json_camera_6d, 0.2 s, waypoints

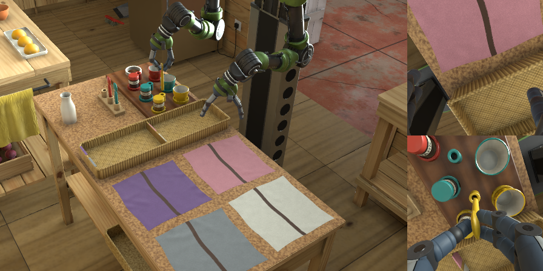R -172 -283 1978, -4 79 62, 97 -13 23, 3, tips 0 -10 145, 12 10 146, -12 10 146. L 70 -83 1831, -8 80 60, -99 -2 -12, 126, tips 0 75 145, 12 -74 147, -12 -74 147. Base. Camera 1183, 3 -79 -61
{"right": {"position": [-0.172, -0.283, 1.978], "rotation": [-0.258, -0.604, 0.754, 0.966, -0.131, 0.225], "gripper": 0.003, "thumb": [0.000, -0.010, 0.145], "index": [0.012, 0.010, 0.146], "middle": [-0.012, 0.010, 0.146]}, "left": {"position": [0.070, -0.083, 1.831], "rotation": [0.086, 0.601, -0.795, -0.993, -0.016, -0.119], "gripper": 0.126, "thumb": [0.000, 0.075, 0.145], "index": [0.012, -0.074, 0.147], "middle": [-0.012, -0.074, 0.147]}, "base": [0.000, 0.000, 0.000]}

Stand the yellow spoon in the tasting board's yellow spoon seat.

{"right": {"position": [-0.172, -0.280, 1.981], "rotation": [-0.258, -0.604, 0.754, 0.966, -0.131, 0.225], "gripper": 0.000, "thumb": [0.000, -0.004, 0.142], "index": [0.012, 0.004, 0.144], "middle": [-0.012, 0.005, 0.144]}, "left": {"position": [0.070, -0.083, 1.831], "rotation": [0.086, 0.601, -0.795, -0.993, -0.016, -0.119], "gripper": 0.126, "thumb": [0.000, 0.075, 0.145], "index": [0.012, -0.074, 0.147], "middle": [-0.012, -0.074, 0.147]}, "base": [0.000, 0.000, 0.000]}
